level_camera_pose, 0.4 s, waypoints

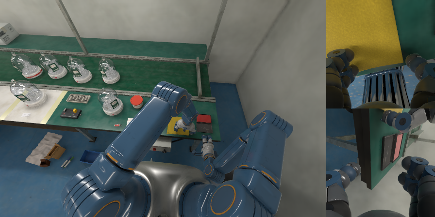R 256 792 274, 8 53 84, 6 -85 53, 60, tips 0 -42 116, 15 41 117, -15 41 117. L 144 818 375, -1 100 0, 94 1 -35, 76, tips 0 50 116, 15 -48 118, -16 -48 117. Camera 850, 0 83 56, 100 0 0
R564698319508553584506415553060t500500500i500500500m500500500 L536704344499600500594501465076t500500500i500500500m500500500

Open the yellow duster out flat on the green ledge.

Rt500501500 L536706344499600501594501465078t500501500i500499500m500499500
